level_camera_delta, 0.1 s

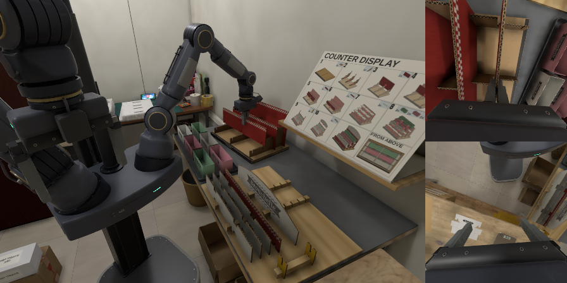R -215 207 287, 0 100 0, 67 0 74, 110. L 151 447 1031, 0 100 0, -86 0 -51, 3. Base. Camera 585, -2 47 88, 100 4 0

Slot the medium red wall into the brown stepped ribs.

R500500500500500500500 L499498499500500500497 B500500500
